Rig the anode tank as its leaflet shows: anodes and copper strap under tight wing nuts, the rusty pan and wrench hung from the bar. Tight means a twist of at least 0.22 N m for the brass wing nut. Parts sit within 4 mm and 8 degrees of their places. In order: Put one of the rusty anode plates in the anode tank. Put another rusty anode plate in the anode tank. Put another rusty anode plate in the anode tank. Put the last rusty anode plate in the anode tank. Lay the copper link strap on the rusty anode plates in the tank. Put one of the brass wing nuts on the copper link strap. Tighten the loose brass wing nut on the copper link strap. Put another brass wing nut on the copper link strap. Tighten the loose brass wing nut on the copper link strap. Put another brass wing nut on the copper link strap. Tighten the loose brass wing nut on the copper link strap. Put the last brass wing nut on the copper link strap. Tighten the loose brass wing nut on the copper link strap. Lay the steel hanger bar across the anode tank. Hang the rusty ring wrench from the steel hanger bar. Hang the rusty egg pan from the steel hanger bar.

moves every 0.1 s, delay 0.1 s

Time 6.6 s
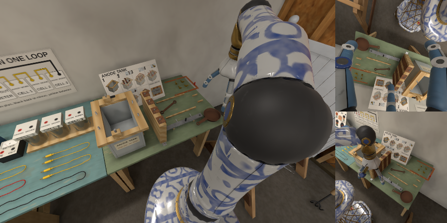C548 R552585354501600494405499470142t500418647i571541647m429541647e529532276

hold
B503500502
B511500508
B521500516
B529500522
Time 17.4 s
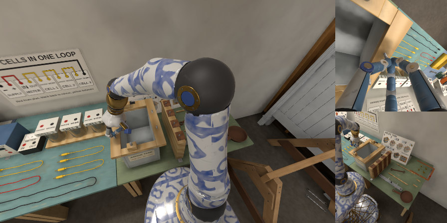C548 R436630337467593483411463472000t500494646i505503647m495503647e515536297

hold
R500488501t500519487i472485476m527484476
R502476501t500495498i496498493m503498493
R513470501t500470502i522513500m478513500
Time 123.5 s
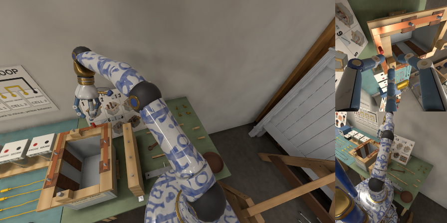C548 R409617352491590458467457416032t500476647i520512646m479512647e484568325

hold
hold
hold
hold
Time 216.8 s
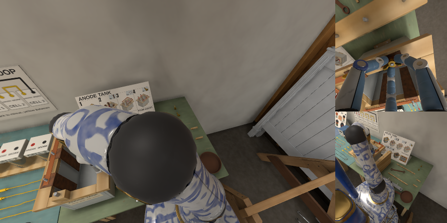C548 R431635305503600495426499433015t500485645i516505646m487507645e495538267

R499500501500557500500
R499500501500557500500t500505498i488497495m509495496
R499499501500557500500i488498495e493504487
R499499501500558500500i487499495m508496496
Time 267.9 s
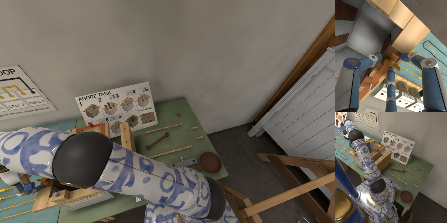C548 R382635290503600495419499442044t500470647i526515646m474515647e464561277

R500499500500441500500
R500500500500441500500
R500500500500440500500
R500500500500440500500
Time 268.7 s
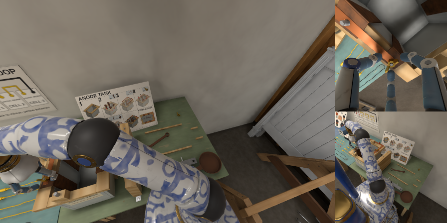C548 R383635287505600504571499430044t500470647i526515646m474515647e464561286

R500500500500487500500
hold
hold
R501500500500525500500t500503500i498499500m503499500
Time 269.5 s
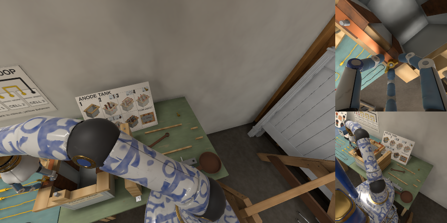C548 R383635287506600502545499411027t500480647i520511647m482511647e464561284

R500499500500551500500t500502500i499499500m501499499
R500500501500558500500t500504499i496497498m506494497
R500500501500559500500t500508497i493496496m510491495
R500500501500559500500t500510496i488494494m514489493e499500486
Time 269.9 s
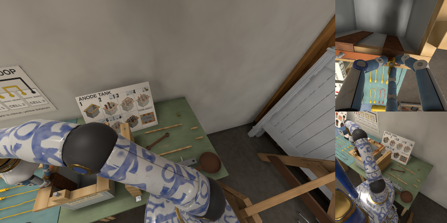C548 R382635288506600498483499402019t500484646i515508646m485512647e464561281

R501499501500559500500t500508496m512490493
R500499501500559500500t500508496i490494494m509490494
R500499501500559500500i490495495
R500499501500559500500
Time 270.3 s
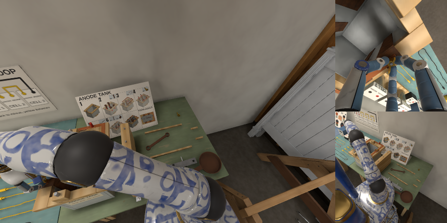C548 R382635290501600494409499459012t500487646i513506645m490510646e463561275

R500499501500559500500t500509496
R500499501500559500500
R500499501500559500500m507489495
R500499502500559500500
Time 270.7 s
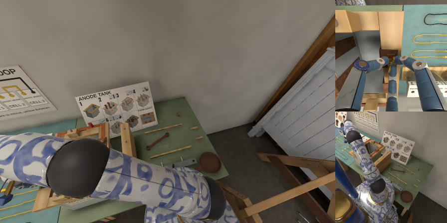C548 R384635291497600495410499544012t500486646i513506645m490510646e462562271

R500500502500559500500e497504487
R501500501501559500500
R501499501501560500500
R501500501500559500500t500509495i491497496m506491495
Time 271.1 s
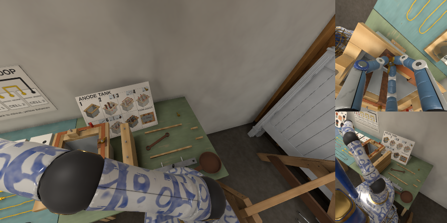C548 R386635290494600500475499597012t500486646i513505645m490509646e461563266

R501500501500559500500
R500500501500559500500i492498496
R500500500500559500500
R500500500501559500500t500511495i492497496m507490495
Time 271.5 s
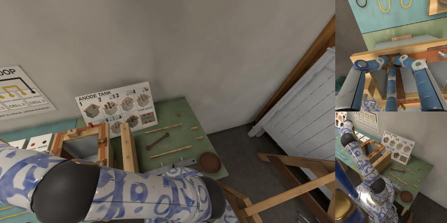C548 R386635288496600504558499581012t500485646i512505645m489509646e460565263

R500499500501559500500e497506487
R500499500500559500500
R501500500500555500500
R501500500500535500500
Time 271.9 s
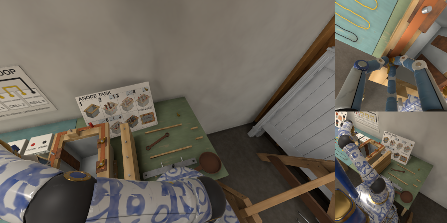C548 R385635287500600506598499519012t500486646i511506645m489509646e459567259

R500499500
R500499501500502500500t500509496i495497497m507490495
Rt500507496i497498498m505491496
Rt500505498i498498499m504494498
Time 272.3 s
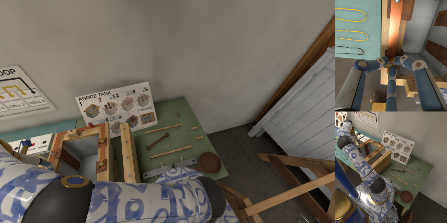C548 R385635287502600506599499488012t500486646i512506645m489509646e459567258

R500500500500499500500t500502499i499499499m501498499
R500500500500497500500t500499500i500501500m499500500
R500500500500491500500i501501500m499500500
R500500500500482500500t500499500i501501500m498501500
R500500501501465500500t500498500i502501500m498501500
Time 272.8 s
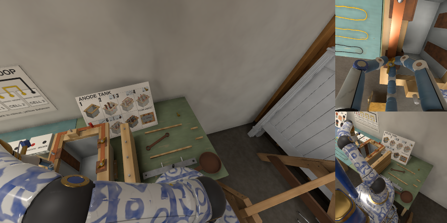C548 R385635287501600506600499497015t500484646i513507645m487510647e459567259

R500499501500450500500t500494500i506502500m494503500
R500499500500442500500t500488500i514505501m489505500e503496507
R500500500500441500500t500488500i518506501m489505500
R500500500500441500500t500492500i517506501m492503500
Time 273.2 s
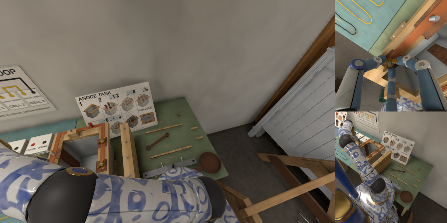C548 R386635288498600506583499556027t500478646i517512645m482512647e460565261

R500500501500441500500i506503500
R501500500500440500500i498500500
R500500500500440500500
R500500500500441500500
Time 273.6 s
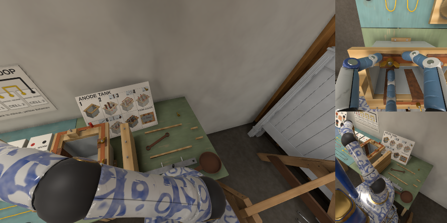C548 R386635290494600501499498600046t500470646i529516646m474515647e462563267

R500499500499441499500e501498508
R500499500500441499500
R500500500500441500500
R500500500500441500500
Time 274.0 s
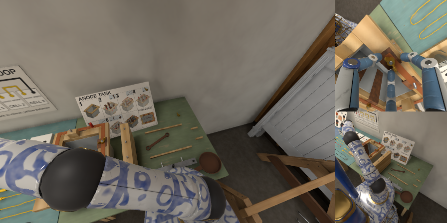C548 R385635291495600497430499571045t500470646i527515646m474515647e462562269

R501500501500441500500
R500500500500441500500
R500499500500441499500
R500499500500441499500
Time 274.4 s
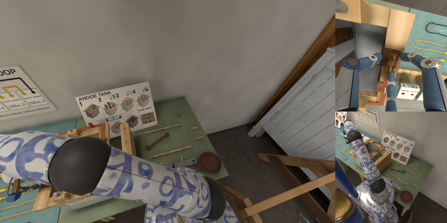C548 R383635291500600494402499481045t500470646i526515646m474515647e463561275

R501500500500441500500e501500508
R501500500500441500500
R501500499500441500500
R500500500500440500500
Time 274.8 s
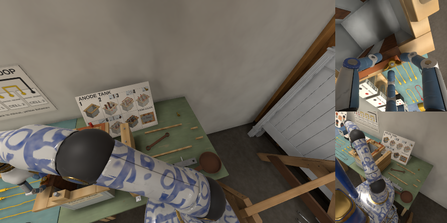C548 R382635289504600496442499419045t500470646i526515646m474515647e464560278

R500500500500440500500
R500499500500441500500
R500499501500441500500
R500499500500441500500
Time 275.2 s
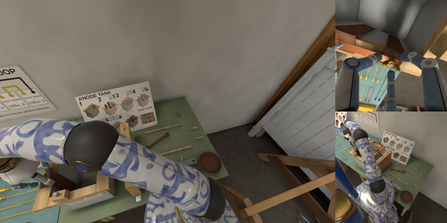C548 R383635287506600501536499407045t500470646i526515646m474515647e464561285

R500499500500445500500e500501507
R500500500500465500500
R500500500500487500500
hold
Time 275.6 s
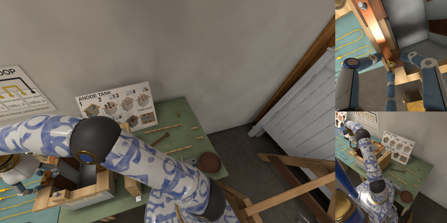C548 R384635287504600505585499447045t500470646i526515646m474515647e464562287

hold
R500500500500506500500t500502500i498499500m503498500
R500500500500511500500t500508500i493496500m508496500
R500500500500517500500t500512500i490494500m511494500
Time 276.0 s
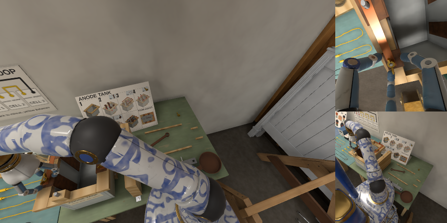C548 R383635287504600504582499442042t500471646i526515646m475514647e464562286

R500500500500524500500t500512500i490494500m511494500
R500500500500538500500t500505500i491495500m505497500
R500499500500551500500t500505500i496498500m505497499
R501499500500557500500t500502499i499500499m502498499
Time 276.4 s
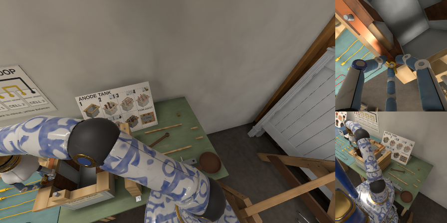C548 R382635287506600502548499412019t500482647i515508647m485509647e464561284

R501500499500558500500t500506497i496498497m507496496
R501500499500558500500t500509495i491494494m510494494
R501499499500558500500t500511495i488493494m512493494e499499487
R501498500500558500500m510494495
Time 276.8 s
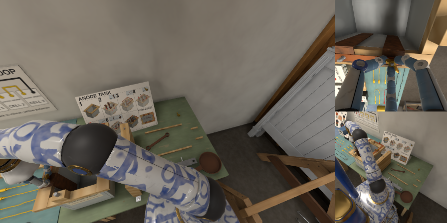C548 R382635289505600497466499406015t500484646i514508645m488507645e464561279

R500498500500558500500t500507497i489495495m511495494
R500499500500558500500
R501499500500558500500i489494494
R501499500500558500500m509496495
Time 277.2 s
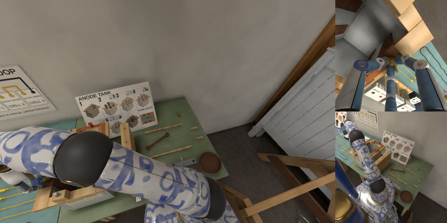C548 R382635290502600494411499455012t500487645i514508646m489505645e463561276

R500498500500558500500
R500498500500558501500e498501487
R500499500500558501500
R499499500500559500500
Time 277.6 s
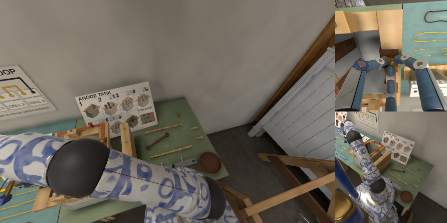C548 R384635291496600495412499547012t500486645i515507646m489505645e462561270

R499499500500559500500
R499499500501558500500
R500499501501558500500
R499499501500558500500
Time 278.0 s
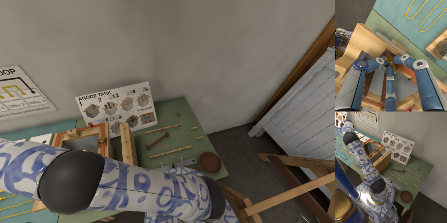C548 R386635290494600500478499598012t500486645i514507645m488505645e461563267

R499499502500558501500e497505489
R499500502501558501500
R499500502501558500500i491496495
R500499502500558500500
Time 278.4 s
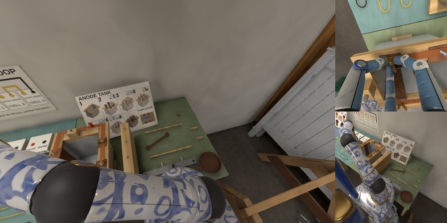C548 R386635288496600504559499581012t500486645i513507645m488504645e460565262

R500499502500559500500
R500500502500559500500
R501500503501554500500
R501499503501534500500
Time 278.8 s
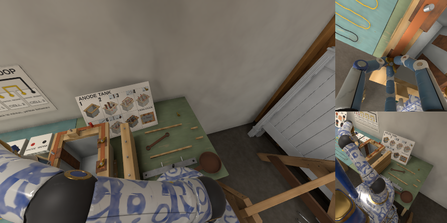C548 R385635287500600506600499508012t500486645i513508645m488505645e460567259

R501499503500513500500
Ri491494495m511497495
hold
Rt500505497i494495496m508498496
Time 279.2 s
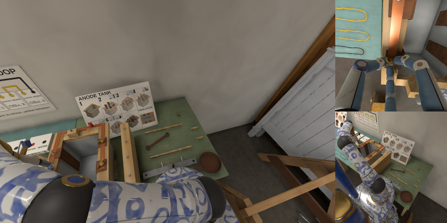C548 R384635286501600505599500488012t500486645i513507645m488505645e459567258

Rt500502499i498498499m503499499
R501499503501497500500t500499500i500501500m499500500
R501499503501490500500t500499500i501501500e499500499
R501500502500481499500t500498500i502501500m499501500
R501500502500465499500t500498500i502501500m499501499
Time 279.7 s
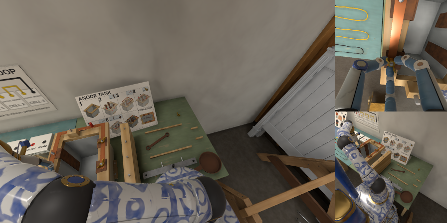C548 R384635287501600506600500497016t500485645i514508645m485505646e459567258

R501500502500449500500t500494500i505503500m495505499
R501500501500442500500t500488501i510506501m489511500
R501500501500440500500t500488501m488512501
R501499501500440500500m489512501
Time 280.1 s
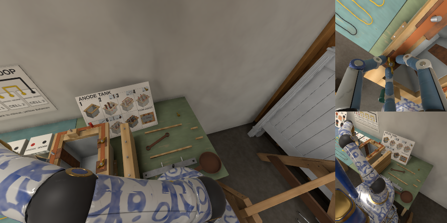C548 R385635288497600506583499555027t500478646i519511646m480506645e460565261

R501500501500440500500i503502500m496506500e502496507
R500500500500440500500m501501500
R500500500500441500500m503498500
R500499501500441500500
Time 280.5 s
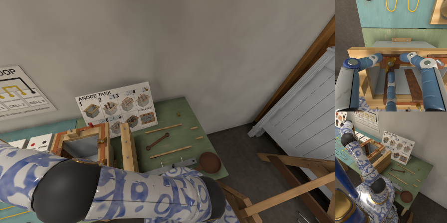C548 R386635290494600501499499600046t500470646i525515646m472517646e461563266

R501499500500441500500
R500499500500441500500
R500499500500441500500
R500500500500440500500
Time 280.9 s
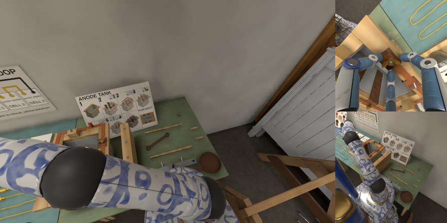C548 R384635291495600496423499563044t500470646i526515646m473515646e462561271

R501500500500440499500
R501500500500441499500e501500507
R500499500500441500500
R500499499500441500500
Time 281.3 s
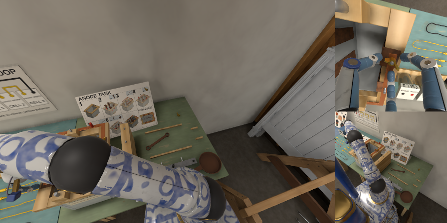C548 R383635291500600494400499492044t500470646i526515646m473515646e463561274

R500499501500441500500
R500500501500441500500
R500500500500441500500
R501500499500441500500
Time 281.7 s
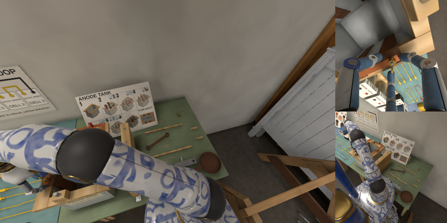C548 R382635289504600496452499412044t500470646i526515646m473515646e464561280

R501500499500441500500
R500500500500441500500e501501507
R500500500500441500500
R500500500500441500500
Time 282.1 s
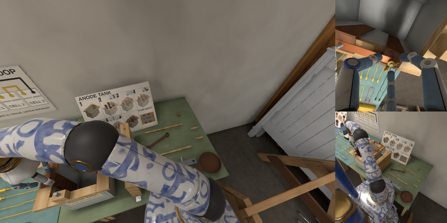C548 R382635287506600501536499407044t500470646i526515646m473515646e464561284

R501500501500445500500
R500500501500465500500
R500500500500487500500
hold
